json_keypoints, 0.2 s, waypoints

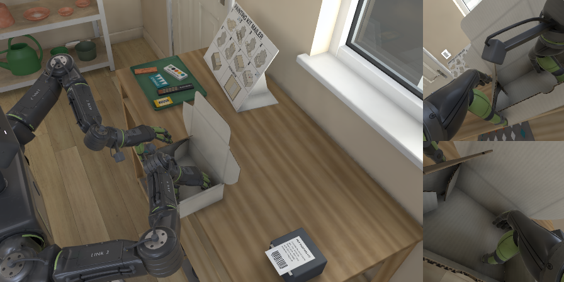R 531 -41 816, 1 0 -100, 100 5 1, 77, tips 12 0 124, 20 92 126, 4 91 125, -12 94 122, -27 95 107. L 480 108 884, 42 -3 -91, -91 -10 -41, 96, tips 15 9 124, 17 -102 125, 4 -104 125, -13 -104 122, -27 -101 104. Base. Camera 215 -768 1843, 34 62 -71, 89 -46 2
{"right": {"points": [529.9, -41.5, 936.3, 482.7, -43.6, 815.8, 579.6, -38.8, 816.8], "thumb": [11.9, -0.3, 123.9], "index": [20.4, 92.4, 125.6], "middle": [4.0, 91.0, 124.5], "ring": [-12.3, 93.9, 121.8], "little": [-27.2, 94.7, 106.7]}, "left": {"points": [429.7, 111.8, 993.3, 427.1, 101.9, 860.4, 532.2, 113.7, 908.0], "thumb": [14.8, 9.5, 123.7], "index": [17.2, -102.3, 125.1], "middle": [3.7, -103.5, 125.1], "ring": [-12.6, -103.7, 121.8], "little": [-27.5, -101.2, 104.0]}, "base": [0.0, 0.0, 0.000]}

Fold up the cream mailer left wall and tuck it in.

{"right": {"points": [529.0, -42.4, 923.0, 480.4, -44.7, 803.2, 576.5, -40.1, 802.8], "thumb": [15.0, 1.6, 124.5], "index": [20.6, 91.9, 125.7], "middle": [4.4, 91.6, 125.2], "ring": [-12.1, 92.6, 121.5], "little": [-27.3, 94.8, 106.7]}, "left": {"points": [454.5, 88.9, 991.7, 428.3, 94.6, 861.2, 539.6, 79.1, 889.7], "thumb": [14.6, 9.4, 124.1], "index": [22.6, -103.8, 125.3], "middle": [3.7, -103.7, 125.1], "ring": [-12.5, -103.9, 121.5], "little": [-27.6, -102.3, 102.9]}, "base": [-0.4, 0.0, 0.000]}
